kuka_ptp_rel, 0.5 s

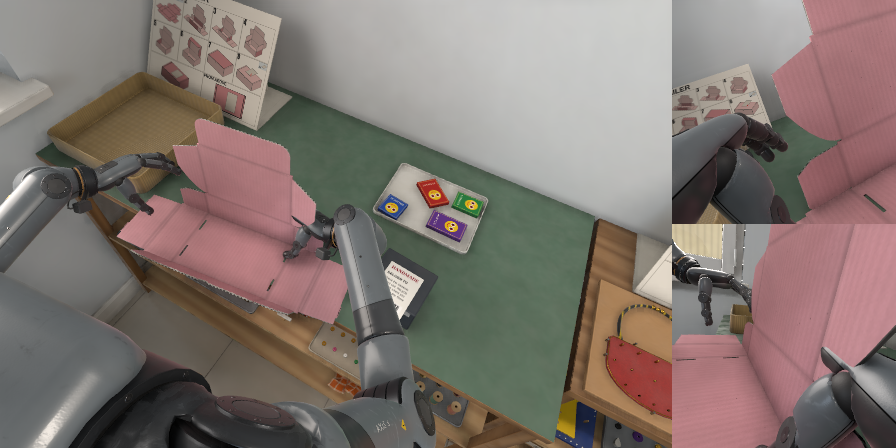R joints 23 29 -34 83 96 -52 -37, 518 -5 29, -26 56 -79, 58 74 33, 73, tips 20 3 122, 28 93 125, 6 93 124, -17 92 121. L joints -22 20 5 121 55 -43 -14, 486 279 79, 33 -41 -85, -91 8 -40, 90, tips 16 6 123, 28 -100 125, 6 -100 125, -17 -100 121. Torso joints 738. Base. Camera 90 -268 773, 56 18 -81, 39 -92 7

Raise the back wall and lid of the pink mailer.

R: PTP_REL {A1 -0.73, A2 0.18, A3 0.18, A4 0.94, A5 -0.21, A6 0.64, A7 -0.89}
R: GRIP(84.7)
R: SET_thumb({thumb_x -3.1, thumb_y -0.5, thumb_z -1.6})
L: PTP_REL {A1 9.01, A2 1.07, A3 -1.07, A4 -13.48, A5 13.50, A6 -6.71, A7 4.19}
L: GRIP(92.9)
L: SET_thumb({thumb_x -0.1, thumb_y 1.4, thumb_z 0.0})
L: SET_index({index_x 0.2, index_y -2.3, index_z -0.1})
L: SET_middle({middle_x 0.0, middle_y -1.7, middle_z 0.0})
L: SET_ring({ring_x 0.0, ring_y -1.3, ring_z 0.0})
